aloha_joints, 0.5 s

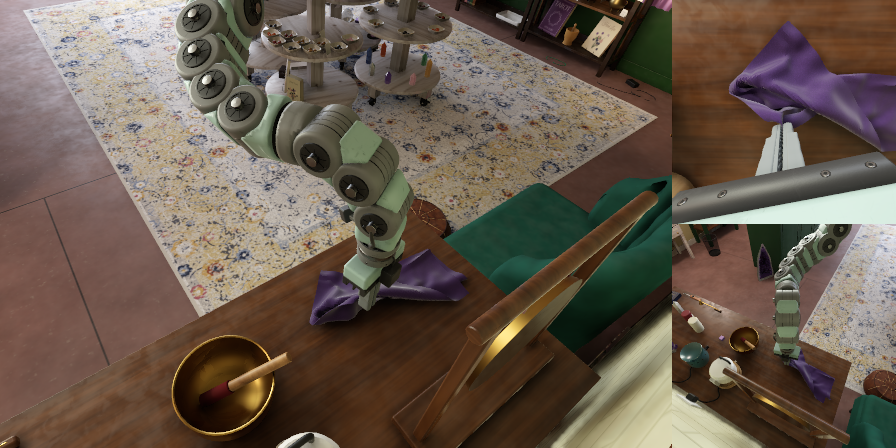R joints -33 3 30 21 60 -32 15, 561 17 92, 1 0 -100, -23 97 0, 2. Torso joints 565. Base. Camera 854 -315 775, -52 43 -74, 59 80 5
[-0.577, 0.054, 0.528, 0.366, 1.040, -0.558, 0.254, 0.02, 0.565, 0.000, 0.000, 0.000]

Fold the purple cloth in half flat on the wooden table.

[-0.410, 0.074, 0.515, 0.376, 1.024, -0.586, 0.277, 0.00, 0.565, 0.000, 0.000, 0.000]
